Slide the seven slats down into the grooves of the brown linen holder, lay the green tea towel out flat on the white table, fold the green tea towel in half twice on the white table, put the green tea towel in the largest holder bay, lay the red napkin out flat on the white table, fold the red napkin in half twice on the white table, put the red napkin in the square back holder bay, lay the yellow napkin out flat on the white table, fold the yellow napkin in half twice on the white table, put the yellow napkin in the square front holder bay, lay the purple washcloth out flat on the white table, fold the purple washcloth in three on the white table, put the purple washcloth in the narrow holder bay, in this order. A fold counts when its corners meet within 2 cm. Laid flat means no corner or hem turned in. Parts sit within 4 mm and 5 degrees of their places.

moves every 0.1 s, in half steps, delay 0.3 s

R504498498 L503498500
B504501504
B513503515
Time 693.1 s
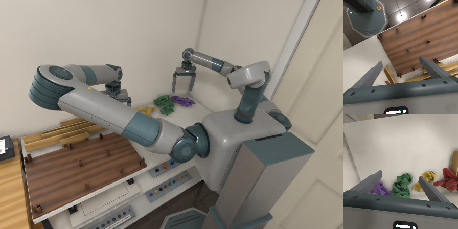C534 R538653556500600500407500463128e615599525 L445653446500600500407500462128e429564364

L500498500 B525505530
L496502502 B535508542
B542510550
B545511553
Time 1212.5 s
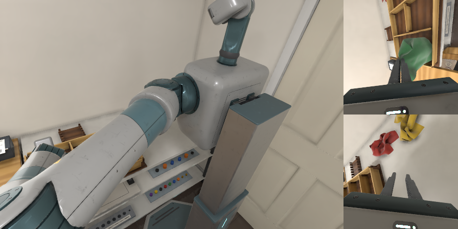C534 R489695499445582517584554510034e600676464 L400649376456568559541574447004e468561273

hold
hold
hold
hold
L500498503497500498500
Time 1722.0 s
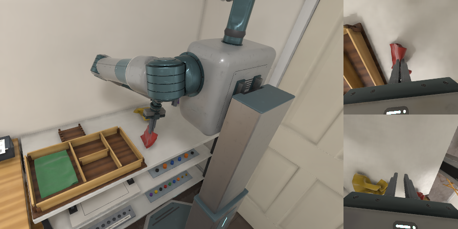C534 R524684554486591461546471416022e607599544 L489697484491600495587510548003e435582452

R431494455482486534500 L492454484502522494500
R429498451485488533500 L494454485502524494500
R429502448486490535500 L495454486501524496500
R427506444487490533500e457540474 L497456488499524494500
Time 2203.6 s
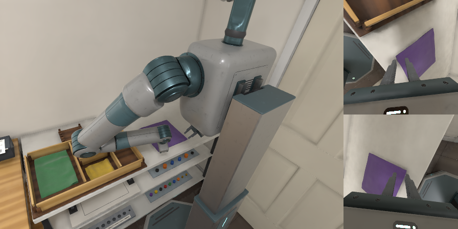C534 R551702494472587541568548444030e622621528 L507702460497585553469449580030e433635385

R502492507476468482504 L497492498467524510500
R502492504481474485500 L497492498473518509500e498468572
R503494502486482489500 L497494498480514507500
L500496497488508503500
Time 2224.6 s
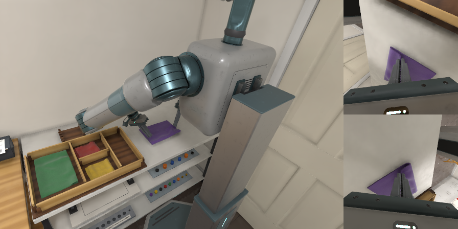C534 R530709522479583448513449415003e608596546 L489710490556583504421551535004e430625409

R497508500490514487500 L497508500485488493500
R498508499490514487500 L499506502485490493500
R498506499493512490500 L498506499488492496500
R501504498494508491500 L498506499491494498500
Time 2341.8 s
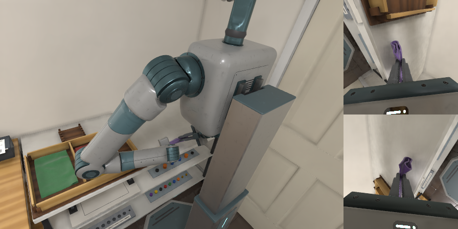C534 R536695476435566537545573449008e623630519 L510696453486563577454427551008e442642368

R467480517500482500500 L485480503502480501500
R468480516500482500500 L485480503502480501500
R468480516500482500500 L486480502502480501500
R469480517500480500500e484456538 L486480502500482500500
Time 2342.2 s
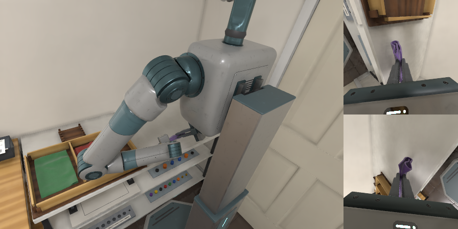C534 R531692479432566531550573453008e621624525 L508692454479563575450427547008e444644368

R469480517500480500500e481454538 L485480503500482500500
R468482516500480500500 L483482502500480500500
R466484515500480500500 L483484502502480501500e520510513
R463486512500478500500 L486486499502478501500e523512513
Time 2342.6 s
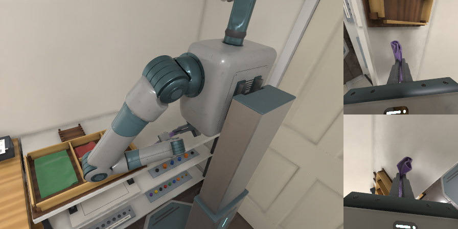C534 R525688482429566523555573459008e619618531 L505689455471563572445427541008e448646369

R464488510500478500500 L486488499502478501500e527514511
R463490509500478500500 L486492499500476500500e534518501
R461492508500478500500 L486494499500476500500e539520492
R458492508500476500500 L486494499500478500500e543520487
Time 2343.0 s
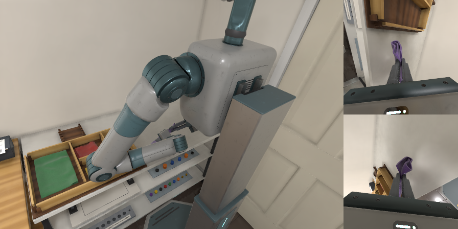C534 R519686485427566515559573465008e616611537 L502687455463562569441427534008e451648370

R458494508501476498500 L487494497500478500500e544520486
R461492508501476498500 L486492499502478501500e545520487
R461492508500476500500 L486492499502476501500e548520489
R463492509500478500500 L486492499502476501500e550520490
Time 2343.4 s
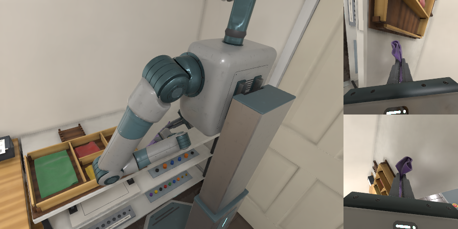C534 R513685486425566505563573473008e612604541 L500686456454563563437427527008e457651370

R461492508500478500500 L487492497500476500500e549518492
R462492506500478500500 L488492499500478500500e549516492
R465492506500478500500 L488494496500480500500e547514491
R472494507500482500500 L490494497502484501500e542512492
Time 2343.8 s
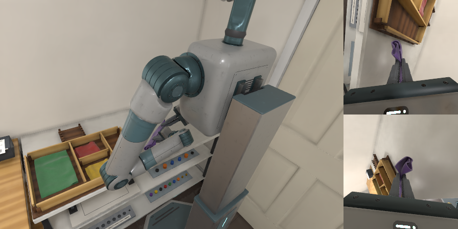C534 R507684488425566496566573481008e606598545 L497685456447562557434427519008e465654368

R481496505501488498500 L494496495502488501500e534510488
R490496500501492498500 L497496498502492501500e523506493
hold
L500498497500498500500
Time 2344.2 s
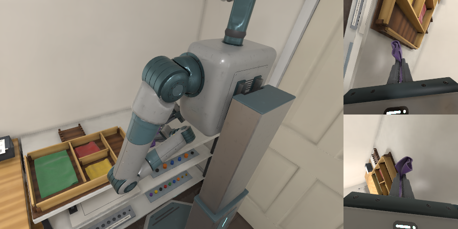C534 R500683489426566486567573489008e601592548 L495684456440563550432427510008e473657366

hold
hold
hold
R494498498502498501500 L497498498500498500500e506502495
R488496496502496501500 L494496498500496500500e516502489
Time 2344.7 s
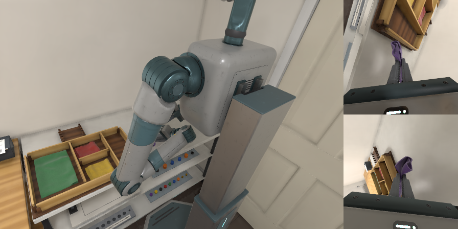C534 R499683490427567485568573491008e598590548 L495684456439562548432427509008e476658365

R476494495500490500500 L491494496500490500500e527504488
R469492494500486500500 L486492495501486498500e533506490
R462492494501484498500 L482490494501482498500e536508492
R459492494501482498500 L480490493501482498500e538508494
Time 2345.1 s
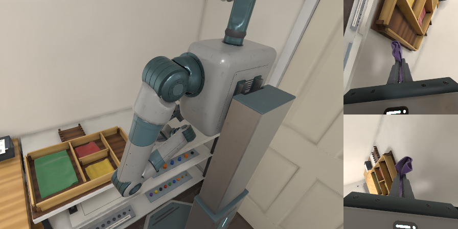C534 R498683489427566484568573492008e598590548 L494683456438563547432427508008e477658364

R458490493501480498500 L480490493502480501500e539508495
R458492493501480498500 L480490493502480501500e541506496
R458490493501480498500 L482490494502480501500e542506497
R459490494501480498500 L482490494501480498500e541506499
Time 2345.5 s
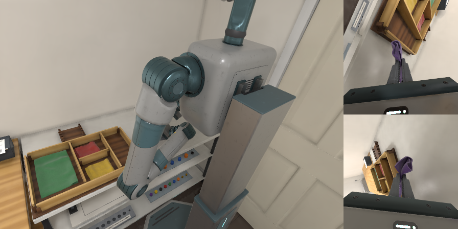C534 R492682489429567477569573499008e591586549 L491682455435563541431428501008e483659363

R459490494500480500500 L482490494501480498500e543506500
R459490491500480500500 L479490491500480500500e542504502
R457492490501482498500 L479492491500482500500e539504502
R456492489501482498500 L477494490500482500500e537504501
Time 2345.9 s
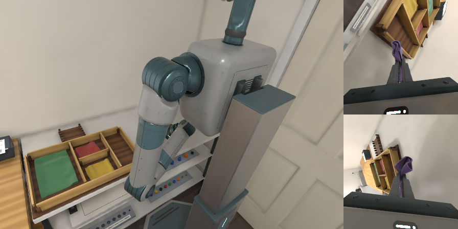C534 R486681488432567470569572506008e581581550 L489681454431563535431428494008e490660362

R454494488501482498500 L476496492500482500500e536504502
R454496485501480498500 L474496491501480498500e536502502
R453496482501480498500 L473498489502480501500e536500502
R455498480501482498500 L473498489502480501500e535500504
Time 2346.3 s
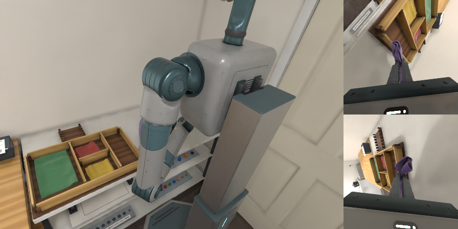C534 R478679487436567463568572513008e572577549 L485680453428564527432428487008e497661362

R455498480500482500500 L476498489502482501500e535500504
R453498482502482501500 L476498489501482498500e535500507
R453498482502482501500 L474496491501482498500e534500508
R453498482503482500500 L474498491500482500500e534500511
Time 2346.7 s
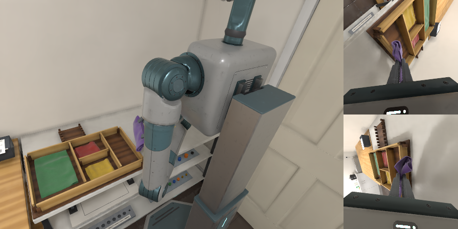C534 R470679483442568455567571522008e562574546 L480680452425564518434428478008e503661362

R453498482501482498500 L476498489500482500500e533500513
R453498482501482498500 L476500489500482500500e533500513
R453498482501482498500 L474498488503482500500e533500515
R456498482502482501500 L474498488502482501500e533498515
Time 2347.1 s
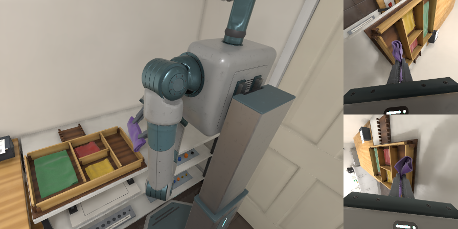C534 R462679481446568450564572529008e553574543 L476680450424564510436429471008e509661363

R457498480502484501500 L475500486500484500500e529498512
R459500478500486500500 L474500485500486500500e527496508
R460502477500490500500 L472502481500490500500e523496500
R461502475500492500500 L470504480502492501500e519496495
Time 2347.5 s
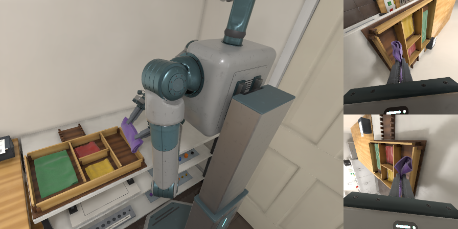C534 R454679478452568445561571536008e544573538 L471680449424564503439429464008e514661365

R463502472502494501500 L470504477502492501500e516498492
R465504473502494501500 L471504478e516498492
R465504473503494500500 L473502477500494500500e516496495
R467504475500494500500 L471504478500494500500e516496495
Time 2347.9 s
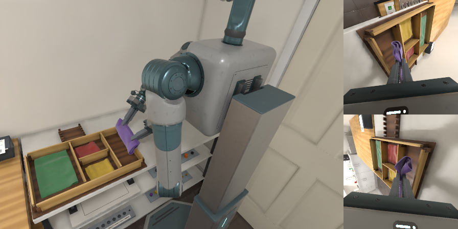C534 R447680474456568442558571539008e537575533 L466680446424565498441429461008e519660365

R467504477500494500500 L473506479500492500500e517496498
R470508477500494500500 L475508481e515496497
R475512481 L481514483e509498494
R482520484 L485518486502496501500
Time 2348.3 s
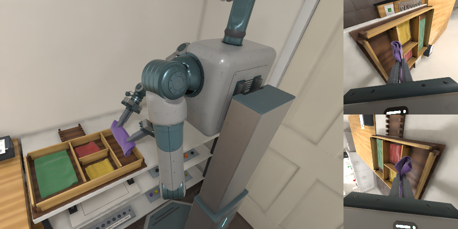C534 R441681470458568440557571541008e531577528 L461681442424565495442429459008e522659364

R490526490502498501500 L490526490
R495528494 L493528492
R495530496 L496530495500500500500
R496532495 L496532495
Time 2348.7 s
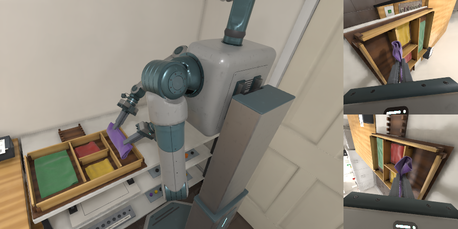C534 R437683467460568439556571542008e526580523 L458684440424565493444429457008e524659362

R498530496 L498530496
R499528494 L498528496500500500500
R500522497 L500522497
R500516497 L500516497
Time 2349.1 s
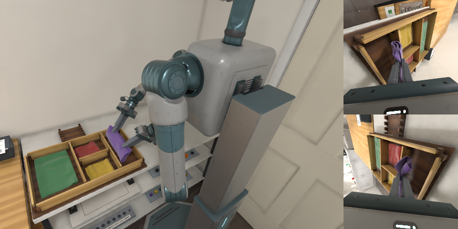C534 R435689466460568439556571543008e525585520 L456689439424565493444429457008e523659361

hold
L501504498
hold
hold
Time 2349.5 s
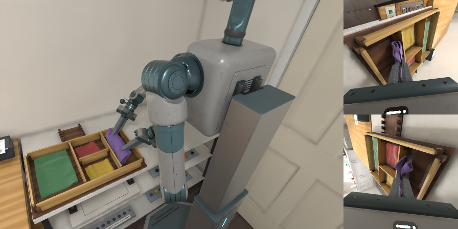C534 R435693465460568439556571543008e525590518 L456693438424565493444429457008e523659360

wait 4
R503498500 L503496500
hold
hold
hold
R503498500
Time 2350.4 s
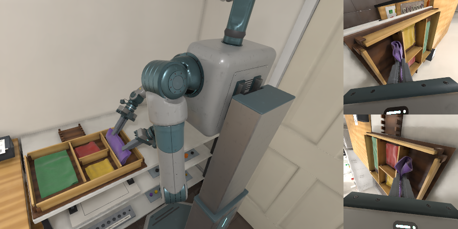C534 R435693465460569439556571543008e525590518 L456694438424565493444429457008e523659360

hold
R503500500 L503500500
R501502498 L504504498
R501506498 L504508498
R501510498 L502512497
R501514498500498500500 L502514497
R501516498 L502516497
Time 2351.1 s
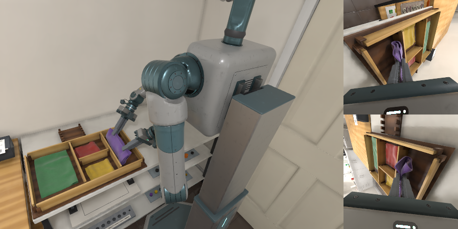C534 R435694466460568439556571543008e525590518 L456694439424565493444429457008e523659360

R501516498 L504516498
R503514500 L506514499
R504512501 L507514500
R506512502 L507514500
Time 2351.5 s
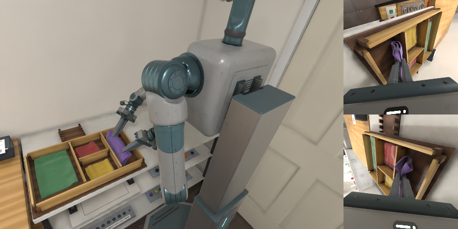C534 R435696465460568439556571543008e525593516 L456696438424565493444429457008e523659359

R508512503 L506514502
R508512503 L508512503
R508512506 L509512504
R508512506 L509510504
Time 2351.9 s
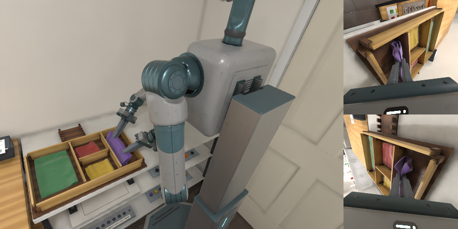C534 R436699466460568439556571543008e525595515 L457699439424564493444429457008e523659359

R511510506 L511510506e497502508
R511510506 L511508506e497500508
R511508506 L512508504e498500509
R511508506 L512508504
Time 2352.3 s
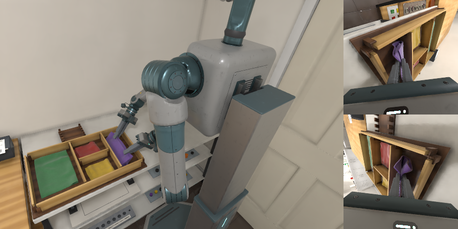C534 R437701467460568439556571543008e526597515 L458702439424564493444429457008e523659360

R509506504 L510506503
R508504503 L508504503
hold
hold
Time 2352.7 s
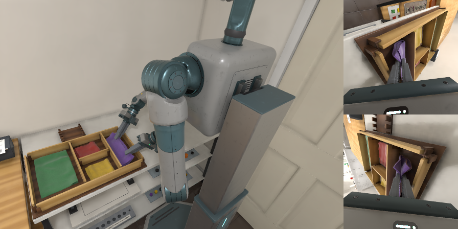C534 R438703468460568439556571543008e527599515 L460703441424565493444429457008e523659361

hold
L502498497502498501490
hold
L501498498
R500496500 L501498498500500500500
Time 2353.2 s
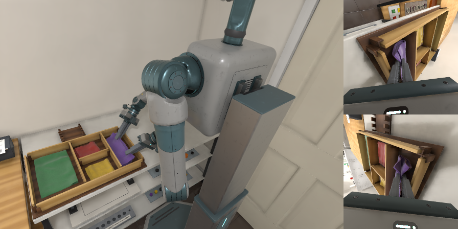C534 R439704468460568439556571543008e528599515 L460704441424565493444429457008e524659361

R500496500500500500504
R498496499 L500496497500500500514
R500494497500500500508 L500496497500500500508
R498494496 L498496496
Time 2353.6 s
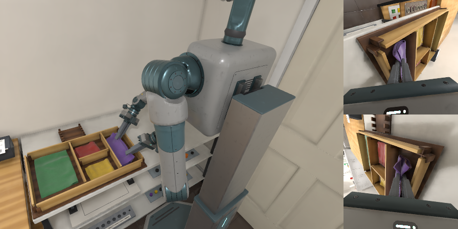C534 R439703468460568439556571543008e528599515 L460704441424564493444429457007e524659361

R498494496500500500504 L498496496500500500505
L498494496
R500494497 L500494497
R501494498 L501494498
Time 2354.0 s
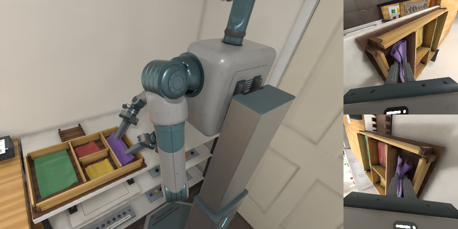C534 R438703468460568439556571543020e528599515 L460703441424565493444429457015e524659361

R503492500 L504492501
R508490503 L508490503
R511486506500500500504 L510486507
R514484508 L511484508
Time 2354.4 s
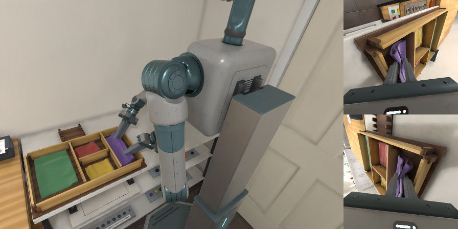C534 R438702468461568439556571543020e527598515 L459703440424565493444429457020e523659360

R515482507 L514482508
R515480507500500500497 L514482508
R515480507 L514482508
R514480508 L514482508
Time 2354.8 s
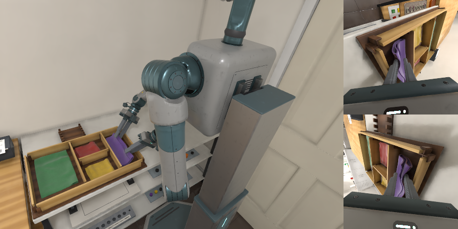C534 R439700469461568439556571543024e528597517 L461701442424565493444429457020e524659361

R515480507 L514480508
R514478508 L514478508
R517476508 L514476508
R514474508 L514474508
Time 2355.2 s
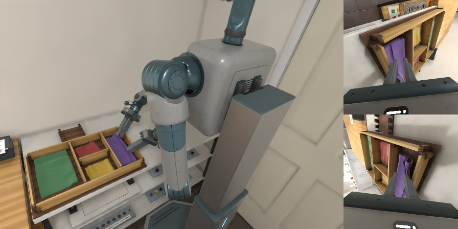C534 R441698470460568439556571543024e530593520 L463698443424565493444429457020e526658363

R512472507 L514474508
R511476506 L512476507
R509482504 L509482504
hold
